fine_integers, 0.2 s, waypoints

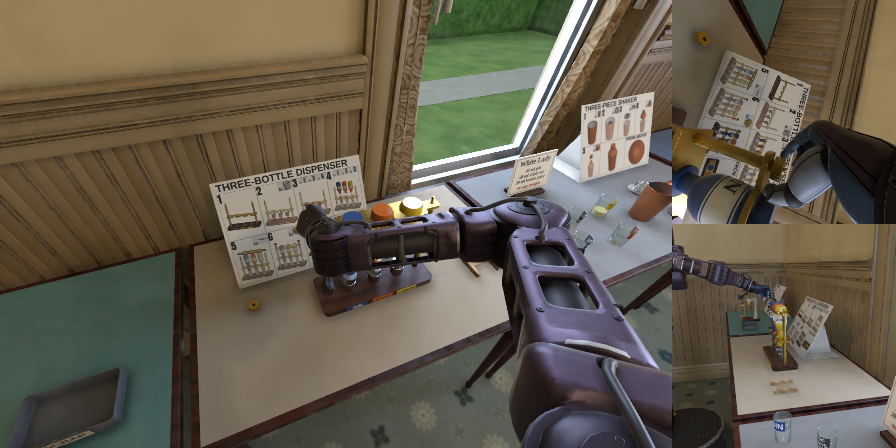R 557 -191 272, 50 -65 -57, 79 61 0, 23, tips 13 15 104, 13 64 105, 6 36 62, -8 34 55, -18 33 49. Base. Head -23 43. Camera 128 -35 709, 67 -28 -68, -39 -92 0
55652,-19116,27225,9851,19996,-5096,2252,1302,1474,10440,1273,6357,10513,558,3614,6226,-791,3401,5463,-1775,3302,4949,0,0,0,-3977,7517

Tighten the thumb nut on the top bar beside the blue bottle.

55663,-19166,27267,9530,20105,-5045,2257,1291,1487,10441,1270,6350,10514,558,3615,6238,-792,3409,5513,-1774,3306,5044,-6,14,3,-3971,7517
